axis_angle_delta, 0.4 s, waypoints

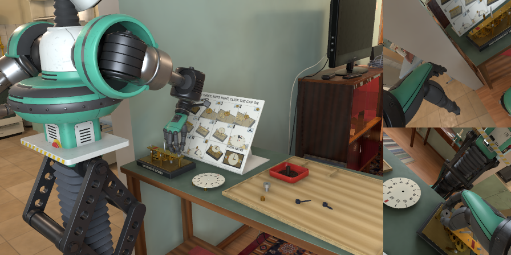R 406 23 921, 1 -1 -100, -99 -15 -1, 19, tips 15 30 125, 24 63 126, 7 66 125, -10 40 66, -22 40 59. L 229 382 941, 0 0 -100, -100 0 0, 96, tips 15 12 123, 21 -106 124, 4 -106 125, -13 -107 122, -28 -104 102. Base. Camera -469 -890 1390, 69 66 -29, 68 -73 -5

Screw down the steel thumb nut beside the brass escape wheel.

right position: -0.1 0.0 -0.1; rotation: 0.01 -0.01 -1.00 41.9; gripper: 0.1; thumb: 0.1 1.3 -0.5; index: -0.1 -0.6 -0.2; middle: -0.1 -1.0 -0.2; ring: 0.0 0.0 -0.4; little: 0.1 0.0 -0.3
left position: 0.0 -0.1 0.0
base: 0.0 0.0 0.0
